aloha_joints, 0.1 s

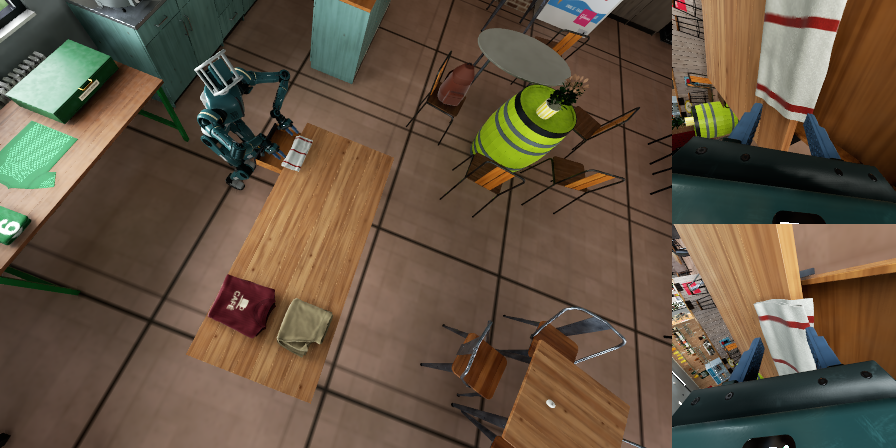R joints 103 28 -128 121 -151 70 27, 502 -107 836, 77 1 -64, -64 0 -77, 59. L joints 84 43 -106 124 23 -76 7, 499 142 839, 76 0 -65, -65 0 -76, 59. Torso joints 307. Base. Camera 1063 -1213 2724, 1 37 -93, 93 35 15
[1.464, 0.755, -1.850, 2.161, 0.409, -1.319, 0.114, 0.54, 1.794, 0.490, -2.227, 2.112, -2.643, 1.221, 0.469, 0.54, 0.307, 0.000, 0.000, 0.000]

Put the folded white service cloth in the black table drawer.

[1.402, 0.754, -1.885, 2.186, 0.271, -1.350, 0.176, 0.63, 1.727, 0.472, -2.251, 2.128, -2.758, 1.294, 0.542, 0.63, 0.307, 0.000, 0.000, 0.000]
